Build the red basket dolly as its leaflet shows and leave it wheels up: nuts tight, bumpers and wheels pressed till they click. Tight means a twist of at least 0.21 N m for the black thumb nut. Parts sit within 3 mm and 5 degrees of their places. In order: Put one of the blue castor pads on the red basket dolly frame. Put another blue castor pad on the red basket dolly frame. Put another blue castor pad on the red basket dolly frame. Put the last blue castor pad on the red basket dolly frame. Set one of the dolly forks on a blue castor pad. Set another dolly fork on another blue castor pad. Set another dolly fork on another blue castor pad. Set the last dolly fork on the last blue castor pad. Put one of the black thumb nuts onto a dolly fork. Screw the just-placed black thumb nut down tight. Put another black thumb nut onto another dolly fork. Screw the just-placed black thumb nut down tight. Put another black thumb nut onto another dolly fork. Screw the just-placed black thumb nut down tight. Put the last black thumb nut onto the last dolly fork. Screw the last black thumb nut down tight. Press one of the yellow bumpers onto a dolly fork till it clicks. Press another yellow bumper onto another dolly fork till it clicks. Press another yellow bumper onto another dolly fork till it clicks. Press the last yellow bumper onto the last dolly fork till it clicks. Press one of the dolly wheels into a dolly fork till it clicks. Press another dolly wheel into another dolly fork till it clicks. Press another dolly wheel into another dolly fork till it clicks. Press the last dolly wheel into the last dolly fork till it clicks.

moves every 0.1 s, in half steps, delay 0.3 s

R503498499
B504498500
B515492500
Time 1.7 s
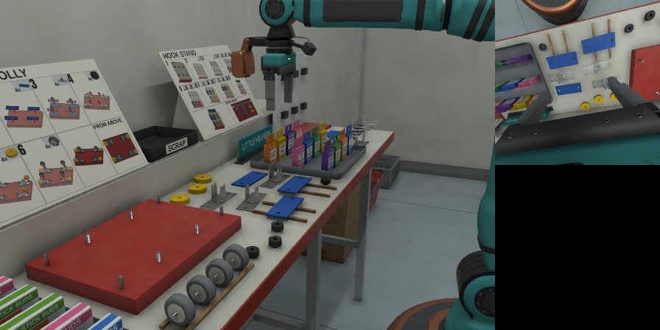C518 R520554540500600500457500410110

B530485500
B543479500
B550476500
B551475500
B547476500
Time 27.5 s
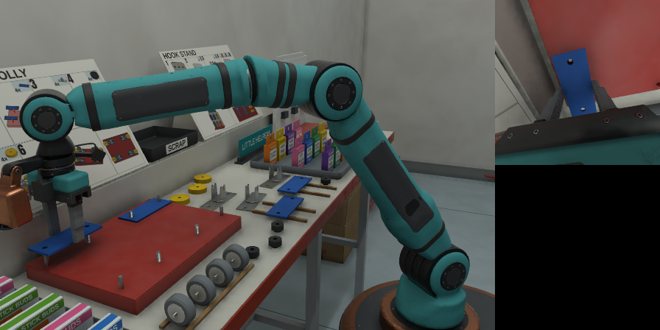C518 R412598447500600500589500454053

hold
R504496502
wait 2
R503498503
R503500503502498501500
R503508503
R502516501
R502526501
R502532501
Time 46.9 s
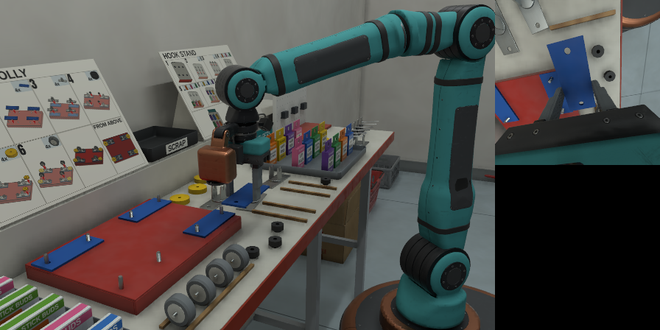C518 R492592475501600501590500456053

R417498400
R418498398
R420500399
R420500399499502502500
R419500401
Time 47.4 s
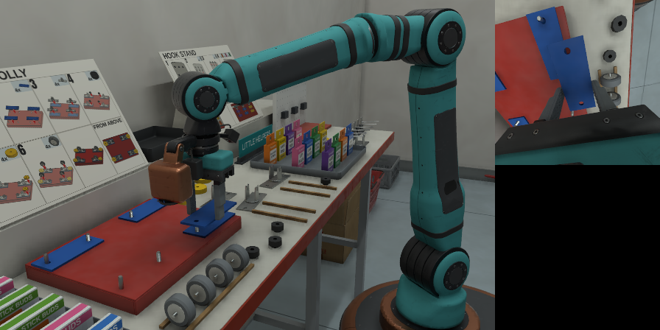C518 R474593453501600500589499455053

R419502401
R425508408
R445522430500502500500
R466530459
R488524484
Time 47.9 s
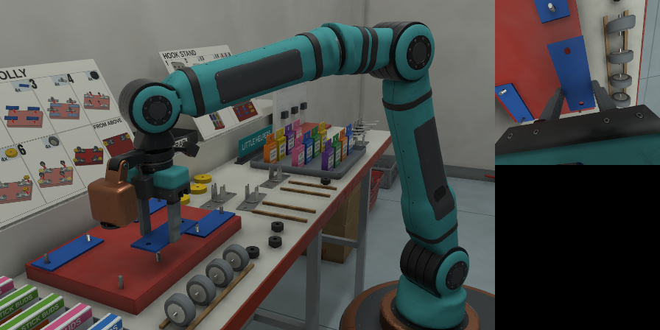C518 R454594429500600500589500454053

R498510495
R503500499
hold
hold
R502498501
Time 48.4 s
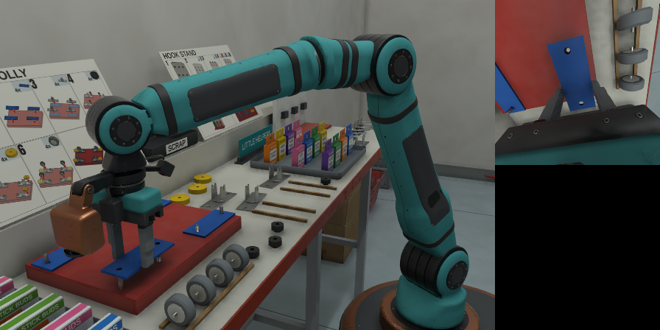C518 R449599423500600500589500454053

R501500503
R501508503
R501518503
R504528502
R504532502
R503528499
R502520501
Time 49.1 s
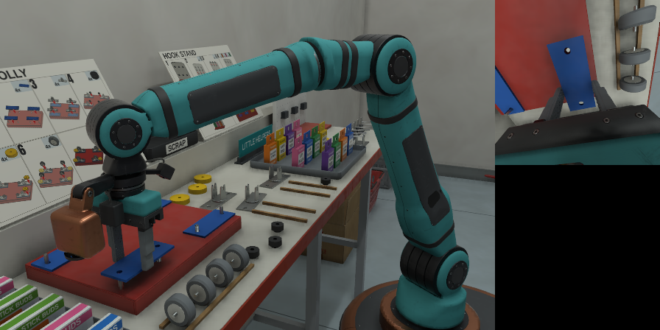C518 R449601423500600500589500454053

R502510501
hold
hold
hold
hold
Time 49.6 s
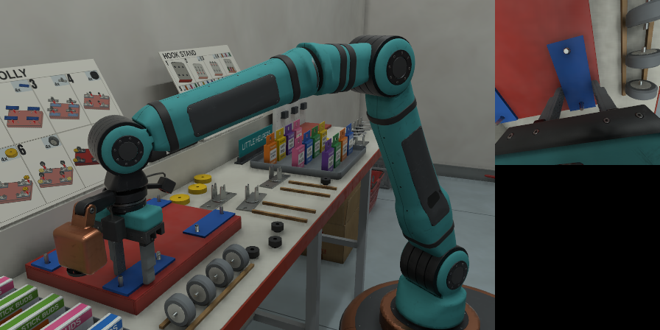C518 R449606424500600500589500454053

R503500499500498500514
hold
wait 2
R504492502
R504470506
R509448515
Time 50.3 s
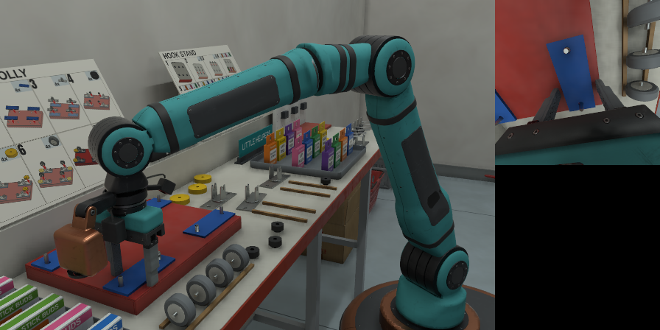C518 R449607423500600500589500455067

R524438545499502502500
R542446579
R555462609
R561480621500502500472
R562490623
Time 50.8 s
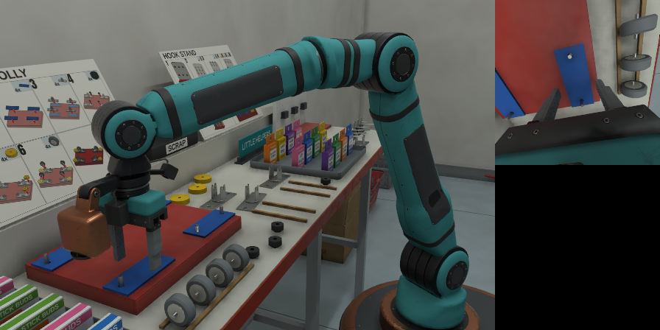C518 R452598430500600500589500454067

R563494624
R563494624
R563494624500502500500
R563494626
R563494626
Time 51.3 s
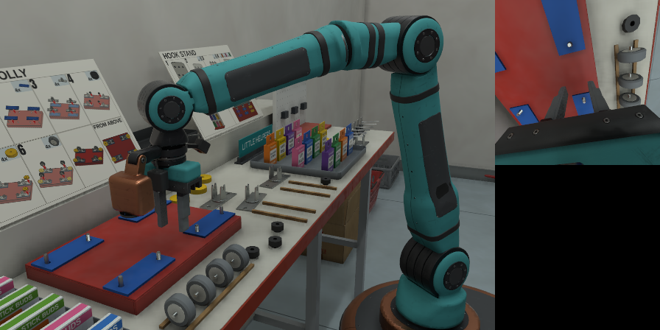C518 R465596456500600499588500453039

R563494624
R562494623503502499500
R562494623
R561494625
R563494626
